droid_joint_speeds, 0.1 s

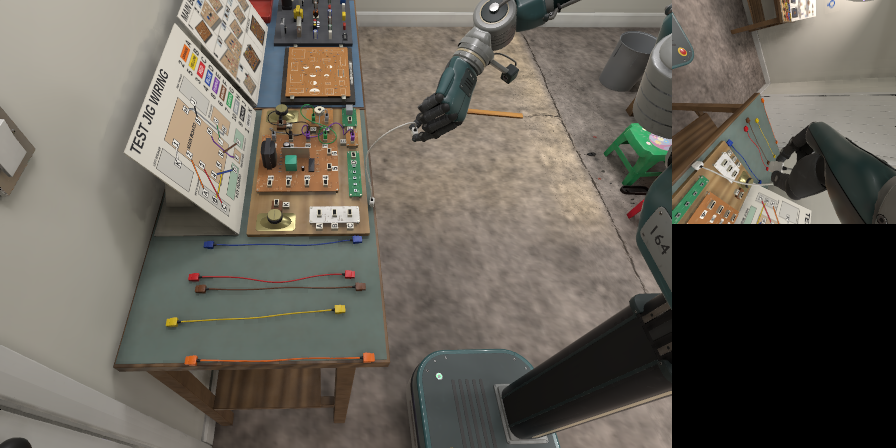R joints 71 124 -100 125 -30 39 31, 302 -369 1028, 69 0 -72, 0 100 0, 4, tips 17 33 124, 19 58 126, 6 45 63, -10 43 56, -22 42 51. Torso joints 776. Base. Camera 478 207 1550, -3 -57 -82, -100 3 1

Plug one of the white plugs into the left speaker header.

[0.02, -0.02, -0.14, -0.01, 0.02, -0.06, -0.13, 1.00, 0.000, 0.000, 0.000, 0.000, 0.000, 0.000, 0.000, 0.000, 0.000, 0.000, 0.000, 0.000, 0.000, 0.000, 0.000, 0.000, 0.000, 0.000, 0.00]
